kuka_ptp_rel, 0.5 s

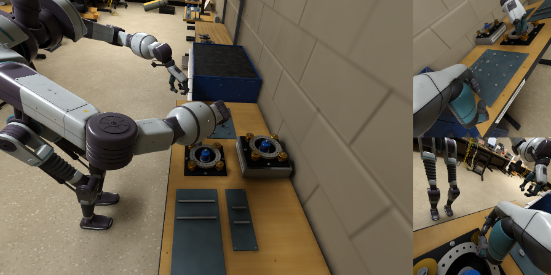R joints 99 33 -93 79 116 -78 -86, 689 -95 855, -5 -9 -99, -59 80 -5, 0, tips 24 42 133, 27 69 135, 9 55 81. L joints 46 67 -35 124 54 -58 22, 604 294 904, 0 0 -100, -91 42 0, 9, tips 24 -37 133, 27 -79 135, 8 -54 93. Torso joints 481. Base. Camera 655 -836 1554, 10 74 -66, 99 -6 8

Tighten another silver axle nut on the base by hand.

R: PTP_REL {A1 4.72, A2 10.31, A3 -9.08, A4 16.01, A5 -13.29, A6 32.90, A7 45.14}
L: PTP_REL {A1 0.01, A2 0.02, A3 0.02, A4 -0.10, A5 0.12, A6 0.08, A7 -0.10}
L: GRIP(8.9)
